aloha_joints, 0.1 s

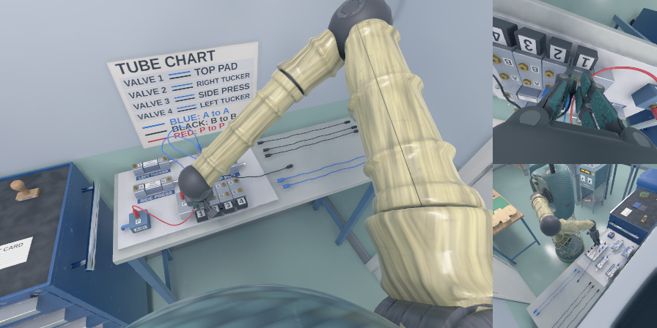R joints 110 22 47 126 -123 -57 113, 607 -16 89, 39 1 -92, -3 100 0, 14. Torso joints 767. Base. Head -18 47. Camera 124 -25 765, 65 -21 -73, -31 -95 0
[1.913, 0.383, 0.821, 2.204, -2.142, -1.001, 1.979, 0.12, 0.767, 0.000, 0.000, 0.000, -0.314, 0.820]

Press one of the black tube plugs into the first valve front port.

[1.897, 0.381, 0.813, 2.192, -2.142, -0.992, 1.974, 0.00, 0.766, 0.000, 0.000, 0.000, -0.314, 0.820]
